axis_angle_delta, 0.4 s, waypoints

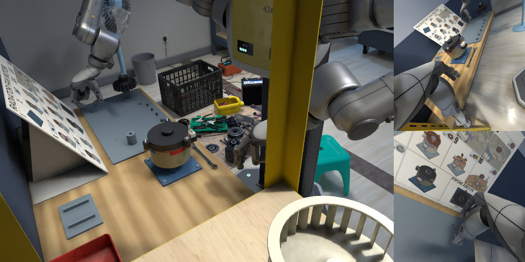R 537 -413 26, 0 0 -100, 90 -44 0, 10, tips 17 32 122, 18 70 123, 7 47 80, -11 43 71. L 429 264 68, 0 0 -100, -56 83 0, 104, tips 9 10 133, 26 -112 134, 7 -112 135, -11 -43 71. Base. Camera 901 583 553, -53 -63 -56, -72 69 -8

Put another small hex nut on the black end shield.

right position: 0.2 0.2 -2.3; rotation: -0.51 -0.84 0.18 0.2; gripper: 1.0; thumb: 0.0 0.0 0.0; index: 0.0 0.0 0.0; middle: 0.0 0.0 0.0; ring: 0.0 0.0 0.0
left position: 0.0 0.0 0.0; rotation: -0.96 0.25 0.15 0.1; gripper: 10.3; thumb: 0.0 0.0 0.1; index: 0.0 0.0 0.0; middle: 0.0 -0.1 0.0; ring: 0.0 0.0 0.0
base: 0.0 0.0 0.0
